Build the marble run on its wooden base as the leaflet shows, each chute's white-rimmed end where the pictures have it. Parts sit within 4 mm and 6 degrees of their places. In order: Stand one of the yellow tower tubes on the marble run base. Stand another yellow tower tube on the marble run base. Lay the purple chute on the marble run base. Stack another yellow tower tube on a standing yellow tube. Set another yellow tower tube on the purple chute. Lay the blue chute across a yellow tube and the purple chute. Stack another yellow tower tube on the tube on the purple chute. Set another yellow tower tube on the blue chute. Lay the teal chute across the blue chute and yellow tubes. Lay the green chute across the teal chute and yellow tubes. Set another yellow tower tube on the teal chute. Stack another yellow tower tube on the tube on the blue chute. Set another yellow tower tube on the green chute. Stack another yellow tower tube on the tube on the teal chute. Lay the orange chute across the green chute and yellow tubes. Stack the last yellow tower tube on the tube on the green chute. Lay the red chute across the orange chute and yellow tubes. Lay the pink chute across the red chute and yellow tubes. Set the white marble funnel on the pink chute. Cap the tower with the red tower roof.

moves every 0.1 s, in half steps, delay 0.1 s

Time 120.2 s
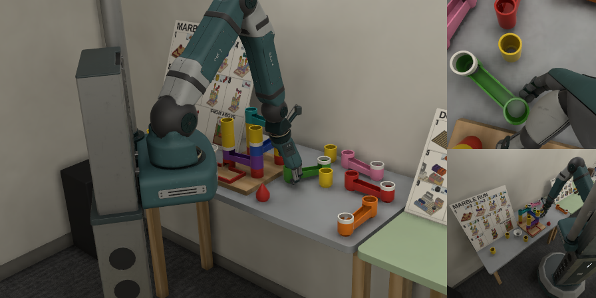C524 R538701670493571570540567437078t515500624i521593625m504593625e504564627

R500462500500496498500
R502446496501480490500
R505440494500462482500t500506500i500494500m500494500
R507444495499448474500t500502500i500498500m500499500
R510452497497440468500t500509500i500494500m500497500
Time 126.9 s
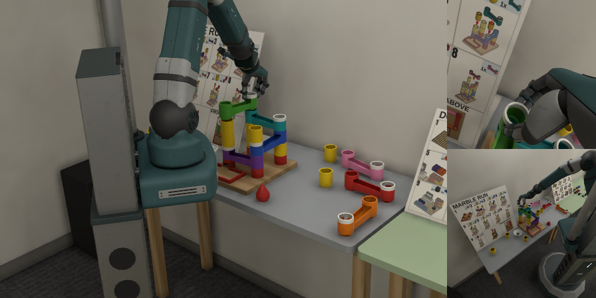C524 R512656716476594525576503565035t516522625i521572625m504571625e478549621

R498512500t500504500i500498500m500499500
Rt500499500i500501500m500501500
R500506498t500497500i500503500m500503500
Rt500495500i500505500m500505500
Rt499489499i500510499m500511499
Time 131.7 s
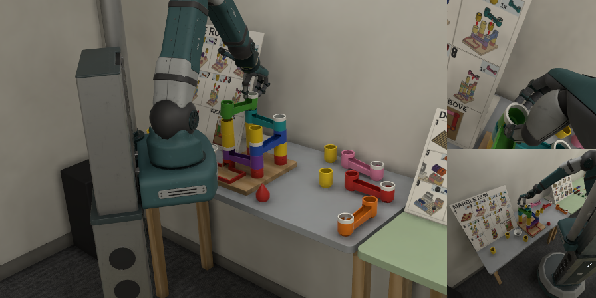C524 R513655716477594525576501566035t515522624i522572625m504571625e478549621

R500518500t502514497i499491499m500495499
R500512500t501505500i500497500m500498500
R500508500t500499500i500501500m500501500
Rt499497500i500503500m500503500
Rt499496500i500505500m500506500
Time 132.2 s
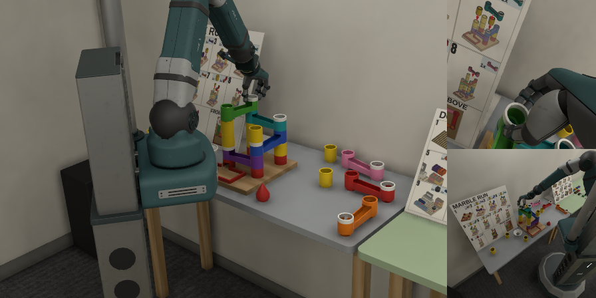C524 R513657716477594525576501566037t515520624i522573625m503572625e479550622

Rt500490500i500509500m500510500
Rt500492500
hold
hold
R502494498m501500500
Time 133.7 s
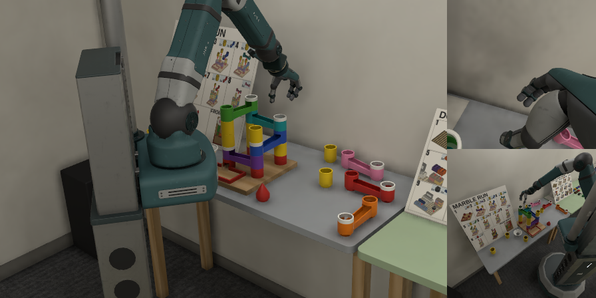C524 R540660714480594527586504551056t515511624i521582625m504582625e488554625

R590566483502514498500
R587572477502514498500
R584574471502516498500
R576572468502514498500
R570568467502512496500
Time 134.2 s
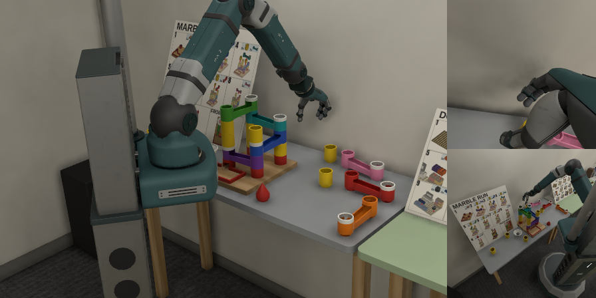C524 R562677710484594531592503539056t515511624i521582625m504582625e502566632

R561560470502510496500
R551552475502510498500
R538540480502508498500
R528530485502506498500
R517518488
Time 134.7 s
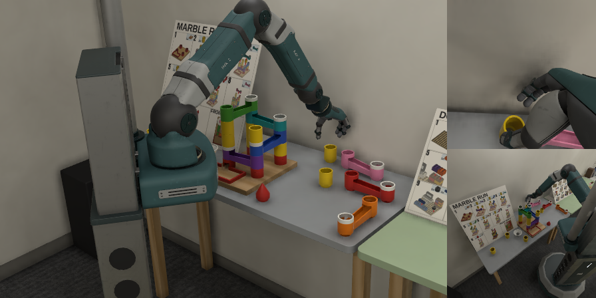C524 R576690704488593534595501531056t515511624i521582625m504582625e512576634

hold
hold
R500506500
R498522500
R496538500
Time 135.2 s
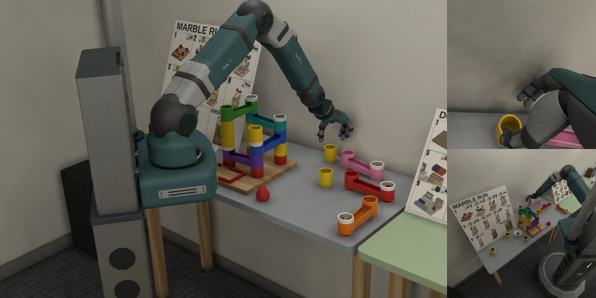C524 R577692703489593534595500530056t515511624i521582625m504582625e514578634

R494548499
R496546500t500504500i500496500m500496500
R498534500t500505500i500497500m500499500
R498520500i500496500m500496500
R500512500t500503500i500496500m500496500
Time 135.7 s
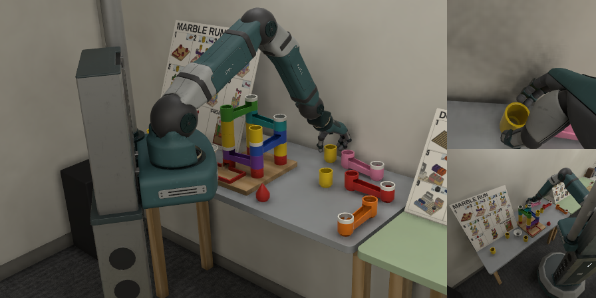C524 R576701703489593534595500530051t515513624i521580625m504580625e516584636

Rt500504500m500498500
R500506500i500496500m500496500
R500506498t500504500i500495500m500495500
Rt500504500
R500504500t500504500i500496500m500495500
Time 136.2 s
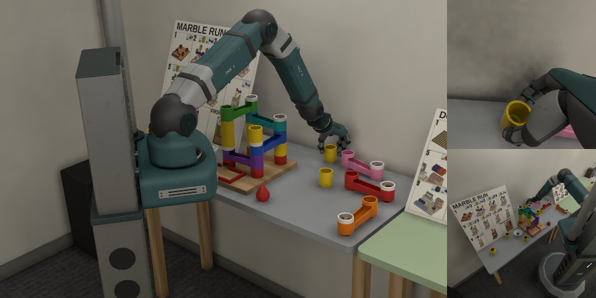C524 R576703703489593534595500530040t515519624i521573625m504574625e517585637

Rt500500499i501500500m499500500
Rt500505499i500497499m500499499
R500500500t501510498i500494499m500498499
R498484500t501513498i500492498m500496499
R494462501500498500500
R482438502i500492498m500495499
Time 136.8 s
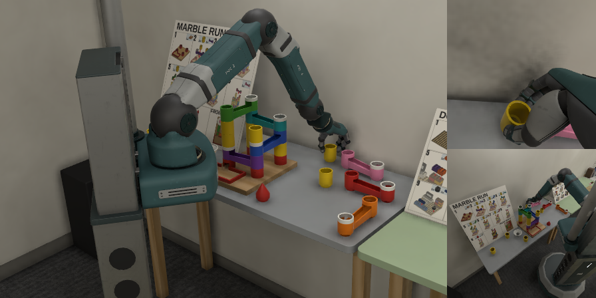C524 R576701703489593534595500530036t515521624i521571625m504572625e516584636

R470422503500496500500t501512498i499492499
R457412504500494500500
R447410504500492500500
R441412504500492500500
R438414497500492500500
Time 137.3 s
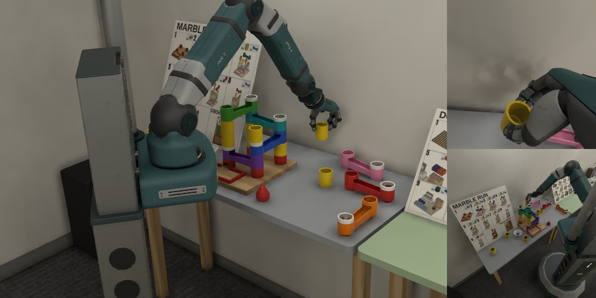C524 R567680704488593534594499535035t515521624i521571625m504572625e506568630

R434416493500492500500
R433420489500492500500
R429426484500492500500
R426436480500492500500
R432452481498492502500
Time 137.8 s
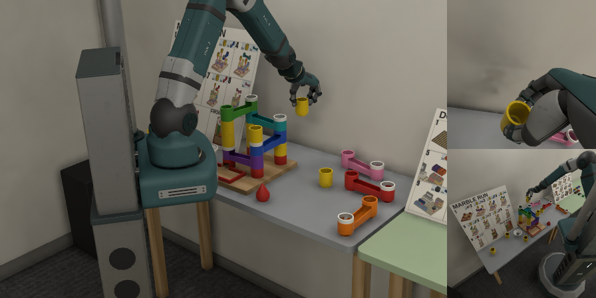C524 R550657701487593534591498541035t515521624i521571625m504572625e490551618

R437470483498492504500
R449496487498494502500
R459518490498496502500
R474530495
R490532499498498502500
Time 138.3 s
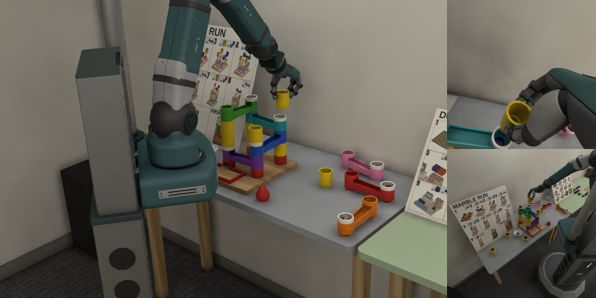C524 R536651696484593532589499546035t515521624i521571625m504572625e480545610

R496522500
hold
hold
hold
R500510502502498498500
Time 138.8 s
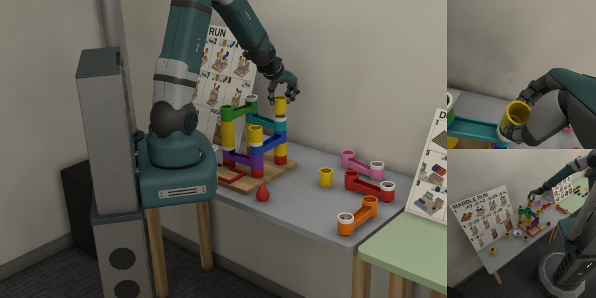C524 R534655696483594531588501547035t515521624i521571625m504572625e481546612

R498516504502498496500
R498520502
R500520500
R500518500
R500516500t500509499i500494499m500497500
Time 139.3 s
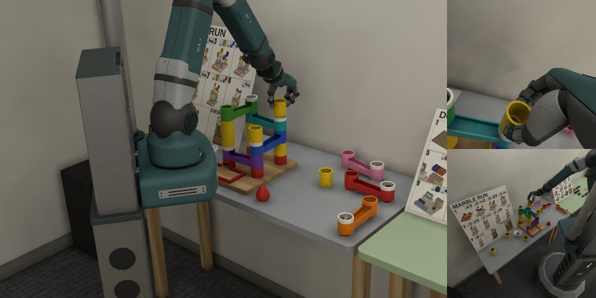C524 R534658696484594532588499548035t515521624i521571625m504572625e482547613

R500514500t500503500i500498500m500499500
R500510500t500499500i500501500m500501500
Rt500497500i500503500m500503500
Rt500495500i500505500m500505500
Rt500490500i500511500m500510500
